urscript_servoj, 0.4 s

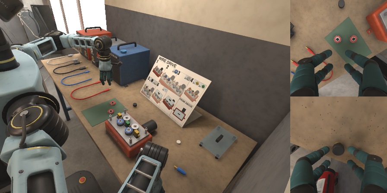R joints 101 107 -123 130 -107 83 -91, 264 -417 846, -13 -6 -99, 45 -89 0, 39, tips 19 -28 131, 19 28 131, -19 28 131, -19 -28 131. L joints 92 45 -84 110 -87 96 -65, 438 149 1002, 0 0 -100, -64 -77 0, 28, tips 19 22 131, 19 -22 131, -19 -21 131, -19 22 131. Torso joints 689. Base. Camera 92 -562 1456, 55 60 -58, 76 -65 6
servoj([1.7707, 1.8745, -2.1485, 2.2676, -1.8750, 1.4571, -1.5865]) # right
rq_move(165) # right
set_thumb([0.019, -0.028, 0.131]) # right
set_index([0.019, 0.028, 0.131]) # right
set_middle([-0.019, 0.028, 0.131]) # right
set_ring([-0.019, -0.028, 0.131]) # right
servoj([1.6029, 0.7927, -1.4655, 1.9229, -1.5110, 1.6831, -1.1316]) # left
rq_move(192) # left
set_thumb([0.019, 0.022, 0.131]) # left
set_index([0.019, -0.022, 0.131]) # left
set_middle([-0.019, -0.021, 0.131]) # left
set_ring([-0.019, 0.022, 0.131]) # left
set_torso([0.689])
set_base([0.000, 0.000, 0.0000])

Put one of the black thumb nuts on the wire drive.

servoj([1.7411, 1.8707, -2.1254, 2.2687, -1.8719, 1.4450, -1.5839]) # right
rq_move(170) # right
set_thumb([0.019, -0.025, 0.131]) # right
set_index([0.019, 0.025, 0.131]) # right
set_middle([-0.019, 0.025, 0.131]) # right
set_ring([-0.019, -0.025, 0.131]) # right
servoj([1.6041, 0.7923, -1.4646, 1.9223, -1.5098, 1.6843, -1.1316]) # left
rq_move(191) # left
set_index([0.019, -0.023, 0.131]) # left
set_middle([-0.019, -0.021, 0.130]) # left
set_ring([-0.019, 0.021, 0.131]) # left
set_base([0.000, 0.000, 0.0001])
